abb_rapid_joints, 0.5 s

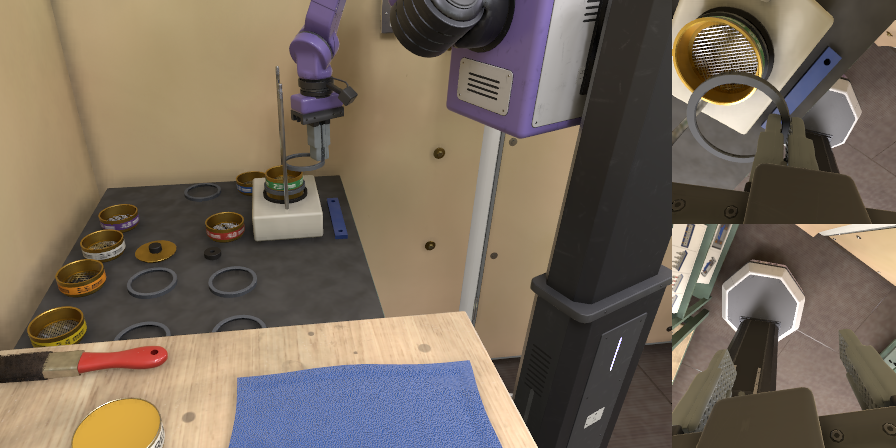R joints 154 31 56 136 -23 -74 77, 290 -80 1126, 0 0 -100, 34 -94 0, 94. L joints 141 -10 -8 126 44 -26 -25, 382 267 932, -4 -1 -100, 8 -100 0, 8. Torso joints 826. Base. Camera -528 729 1339, 76 -42 -49, -48 -88 -1
T_ROB_R: MoveAbsJ [154.5,30.8,56.0,136.1,-23.3,-73.7,76.9], vmax, fine, tool0;
T_ROB_R: g_MoveTo 94.0;
T_ROB_L: MoveAbsJ [141.5,-10.4,-7.9,126.4,44.2,-26.0,-24.7], vmax, fine, tool0;
T_ROB_L: g_MoveTo 7.6;
Set_torso [825.6];
Set_base [0.0,0.0,0.0];

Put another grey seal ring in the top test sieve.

T_ROB_R: MoveAbsJ [154.6,31.1,55.9,136.2,-23.3,-73.7,76.9], vmax, fine, tool0;
T_ROB_L: MoveAbsJ [137.6,-3.1,-10.4,122.3,36.6,-21.0,-41.7], vmax, fine, tool0;
T_ROB_L: g_MoveTo 5.7;
